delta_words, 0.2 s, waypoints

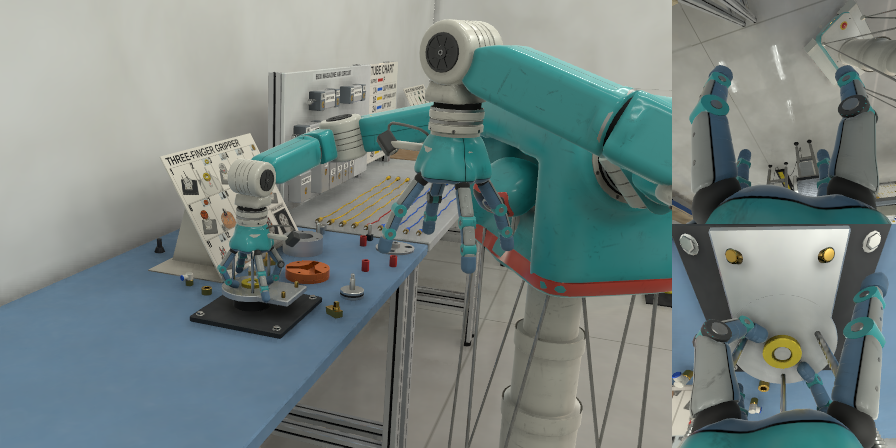R -149 484 1293, 0 100 -1, -92 -1 -40, 48, tips 0 -31 112, 91 0 113, 0 31 112, -88 0 115. L 135 231 777, 0 100 0, -16 0 99, 126, tips 0 73 123, 73 0 123, 0 -73 123, -73 0 123. Base. Camera 536, 1 26 96, 100 -3 0

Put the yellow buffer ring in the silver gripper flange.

R right 1 up 2 tipaway 0 open 8t500495502i506500494m500503502r492500494 L left 1 tipaway 0 B500500500
